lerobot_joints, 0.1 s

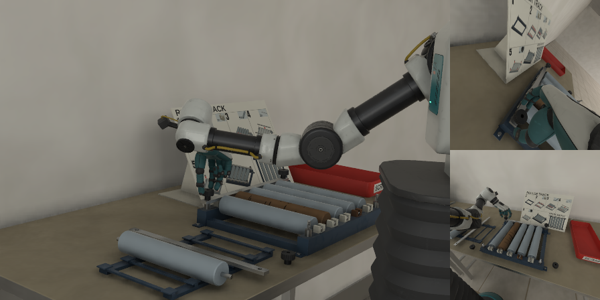R joints 45 5 50 -33 -105 102, 542 -380 98, 0 0 -100, -36 -93 0, 49, tips 15 15 124, 23 79 125, 6 79 125, -10 40 66, -21 39 60. Torso joints 430. Base. Camera 327 1306 532, 10 -98 -19, -99 -11 5
{"j1.pos": 45.3, "j2.pos": 4.6, "j3.pos": 50.0, "j4.pos": -33.0, "j5.pos": -105.1, "j6.pos": 101.5, "grip.pos": 51, "thumb_x.pos": 15.0, "thumb_y.pos": 15.0, "thumb_z.pos": 124.1, "index_x.pos": 23.4, "index_y.pos": 79.0, "index_z.pos": 125.0, "middle_x.pos": 6.1, "middle_y.pos": 78.9, "middle_z.pos": 125.2, "ring_x.pos": -9.8, "ring_y.pos": 40.4, "ring_z.pos": 65.7, "little_x.pos": -21.2, "little_y.pos": 38.9, "little_z.pos": 59.6, "t1.pos": 429.7, "forward.pos": 0.0, "left.pos": 0.0, "turn_left.pos": 0.0}

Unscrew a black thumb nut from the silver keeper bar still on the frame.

{"j1.pos": 45.0, "j2.pos": 4.6, "j3.pos": 49.3, "j4.pos": -32.8, "j5.pos": -104.2, "j6.pos": 102.2, "grip.pos": 51, "thumb_x.pos": 15.1, "thumb_y.pos": 14.3, "thumb_z.pos": 124.1, "index_x.pos": 23.4, "index_y.pos": 79.2, "index_z.pos": 125.0, "middle_x.pos": 6.1, "middle_y.pos": 79.0, "middle_z.pos": 125.2, "ring_x.pos": -9.9, "ring_y.pos": 40.2, "ring_z.pos": 65.3, "little_x.pos": -20.9, "little_y.pos": 39.0, "little_z.pos": 59.7, "t1.pos": 429.7, "forward.pos": 0.1, "left.pos": -0.1, "turn_left.pos": 0.0}
